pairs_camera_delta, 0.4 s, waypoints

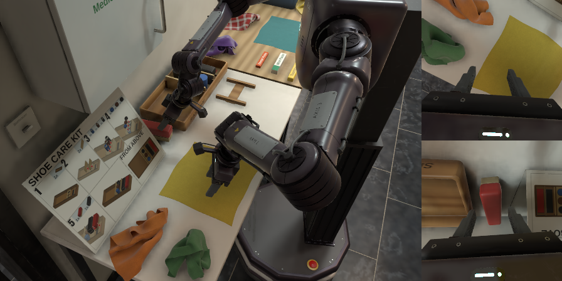R -164 -72 1317, -48 47 74, -28 71 -64, 60. L -1 126 1082, -35 63 70, 2 -74 67, 59. Base. Camera 1781, 0 -67 -74

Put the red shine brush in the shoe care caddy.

R: position x=-3 y=+2 z=+5 | L: position x=+0 y=+0 z=+0 | base forward=+0 left=+0 turn_left=+0.0
